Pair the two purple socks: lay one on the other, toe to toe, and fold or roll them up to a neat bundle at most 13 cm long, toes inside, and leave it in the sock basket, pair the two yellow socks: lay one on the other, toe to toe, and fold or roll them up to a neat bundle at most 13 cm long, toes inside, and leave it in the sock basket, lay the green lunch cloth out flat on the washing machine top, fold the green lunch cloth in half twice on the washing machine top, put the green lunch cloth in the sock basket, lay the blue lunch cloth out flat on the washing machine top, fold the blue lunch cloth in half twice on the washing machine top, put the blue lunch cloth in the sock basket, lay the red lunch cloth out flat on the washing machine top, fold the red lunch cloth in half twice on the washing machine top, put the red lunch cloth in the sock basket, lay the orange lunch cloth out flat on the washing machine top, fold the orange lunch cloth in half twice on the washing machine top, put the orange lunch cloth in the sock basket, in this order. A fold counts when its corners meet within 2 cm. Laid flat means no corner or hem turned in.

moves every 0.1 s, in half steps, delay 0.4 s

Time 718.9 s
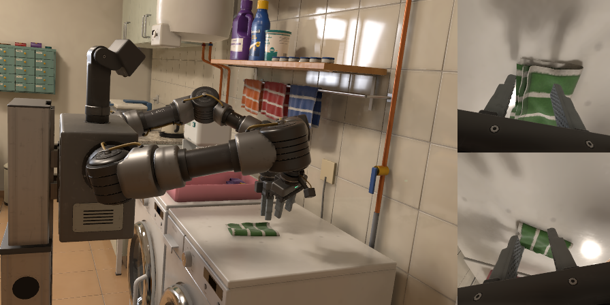C511 R550603575498591541430528434039e534538487 L543623617501600492514492401050e483532639

L498518502
L498516500
L500516500
L500514500
L500514500
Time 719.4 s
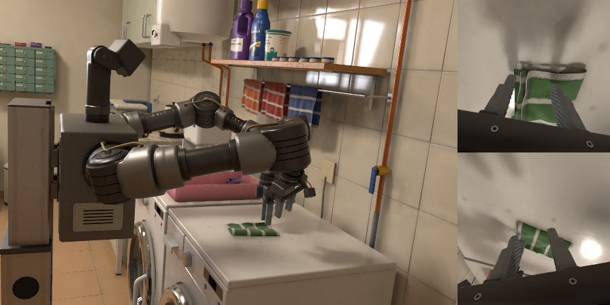C511 R550603575498591541430528434039e534538487 L543627617500600492513492401050e484536639

L500510500
L500506500500500500497
hold
L500502500500500500492
hold
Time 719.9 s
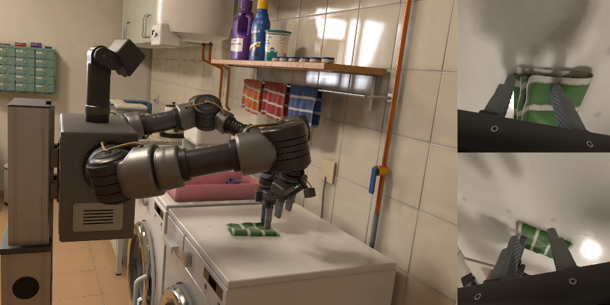C511 R550603575498591541430528434039e534538487 L543630617500600492513492401050e485539640

L498502502500500500497
L498502504498500500500
L498502506498500500497
L500502506498500500500
L500502506498500500500
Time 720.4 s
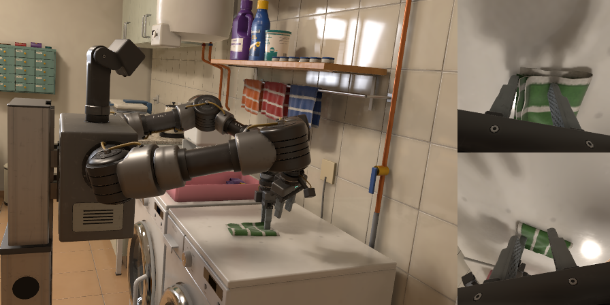C511 R550603575498591541430528434039e534538487 L543630617500600492513492401040e485539639

hold
hold
hold
L498502502500500500497
hold
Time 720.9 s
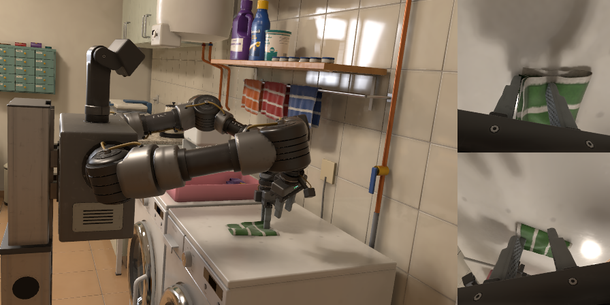C511 R550603575498591541430528434039e534538487 L543630618501600491513491401036e484539641

hold
L500502502
hold
hold
L500498500
L500492502500500500503
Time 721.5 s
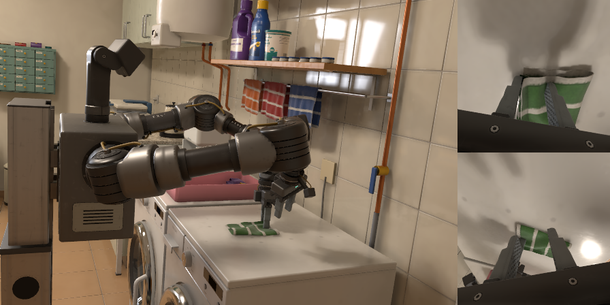C511 R550603575498591541430528434039e534538487 L543630618501600491513491401033e484539642

L500484502
L500478502
L498474502
L498472504
L500474504
L500478504
L500482504502498500500
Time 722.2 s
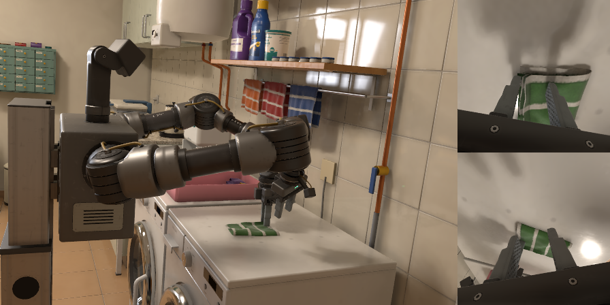C511 R550603575498591541430528434039e534538487 L543628619501600491513491401036e484537642

L498486504502496500503
L498488502500492500500
L500488504498488502500
L500488504498484502500
L500488504500480502504
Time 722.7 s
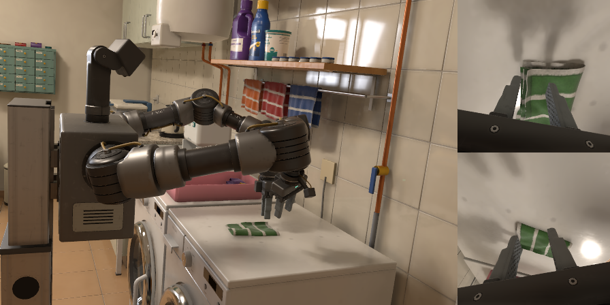C511 R550603575498591541430528434039e534538487 L543621620501600491514491401036e482533642

L498488506500478500500
L498488506500474500500
L498490506500472502500
L500490504500470502500
L500490504498468502500
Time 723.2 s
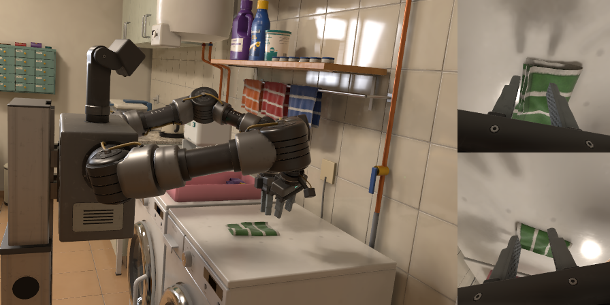C511 R550603575498591541430528434039e534538487 L543618621501600491527491404040e482532643

L498490506498466502503
L498492506498464502500
L500490506498464502500
L500490504500462502500
L500490504500462502500
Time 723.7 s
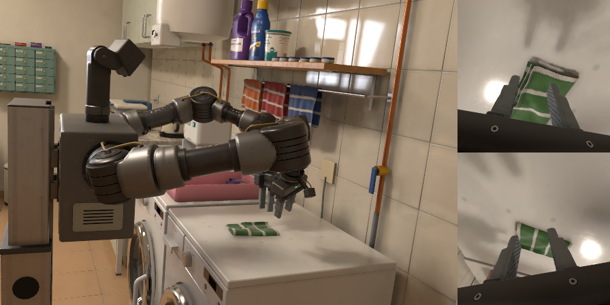C511 R550603575498591541430528434039e534538487 L542616622502600491548491413040e481532645

L498492504498462502500
L500492506498462502500
L500492506498462502503
L500494506500464502500
L498494506500464502500e496492502
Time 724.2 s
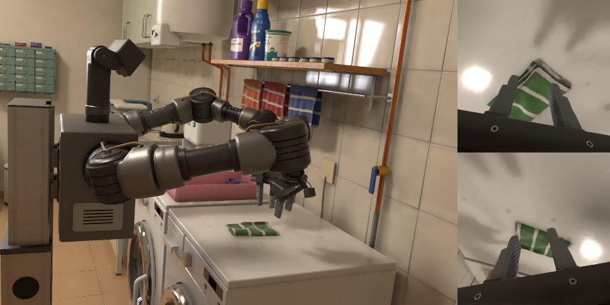C511 R550603575498591541430528434039e534538487 L542613623504599491576491435043e480533648

L498494504498464502500
L498492504498466502500e496490502
L500494504498468502500e498494500
L500494504500472502500
L500496504500474502503
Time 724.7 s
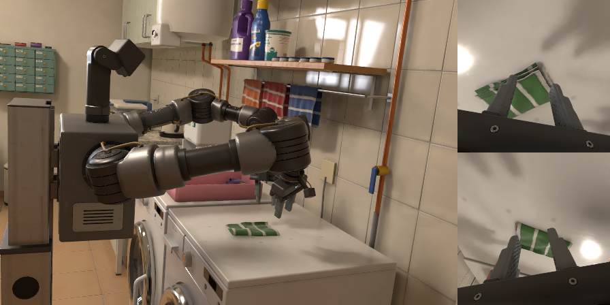C511 R550603575498591541430528434039e534538487 L542612625505599491593492463046e479533649

L500496504500476502500
L500498502498478500500
L498498502500482500500
L498498502500486500500e498494502
L500498502500490502500
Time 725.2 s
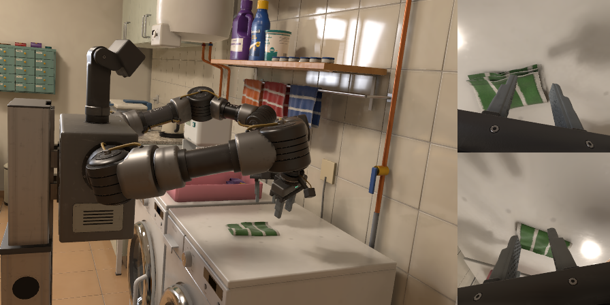C511 R550603575498591541430528434039e534538487 L542610626506599492599493489049e479532649

hold
L500498500500498500500
hold
hold
hold
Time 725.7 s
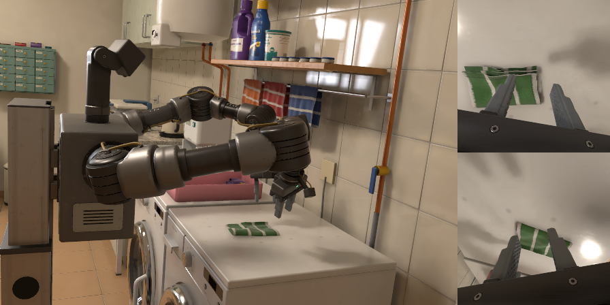C511 R550603575498591541430528434039e534538487 L542610626506599492600494502049e479532649

hold
L498502498500502500500e498494498
L496504498500506500500
L494506496500514500500
L494506494500520500500
L492510492500526500500
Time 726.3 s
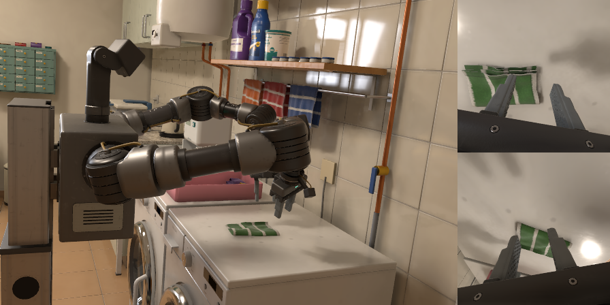C511 R550603575498591541430528434039e534538487 L542610626507599492600494502049e479531650

L490512490502530498500
L488514490502532498500
L486514490502536498500
L486516490500540500500
L486516490500540500500
